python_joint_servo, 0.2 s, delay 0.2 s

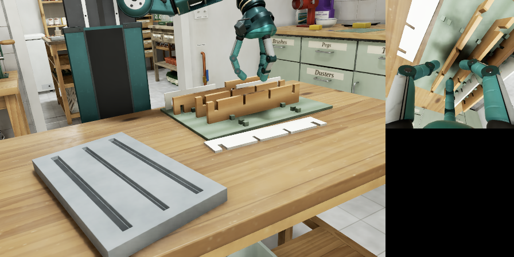R joints -77 10 94 -36 -86 -117, 227 359 116, 0 0 -100, -98 -19 0, 45, tips 0 -31 153, 27 15 153, -27 15 153. Torso joints 813. Base. Camera 976 -11 289, -90 23 -36, 27 96 -6
arm.servo_j([-1.353, 0.169, 1.649, -0.634, -1.509, -2.043])
arm.gripper.move(0.045)
arm.move_thumb(0.000, -0.031, 0.153)
arm.move_index(0.027, 0.015, 0.153)
arm.move_middle(-0.027, 0.015, 0.153)
torso.move(0.813)
base.move(0.000, 0.000, 0.000)

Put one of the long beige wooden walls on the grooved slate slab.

arm.servo_j([-1.368, 0.172, 1.506, -0.644, -1.399, -1.956])
arm.move_thumb(0.000, -0.030, 0.152)
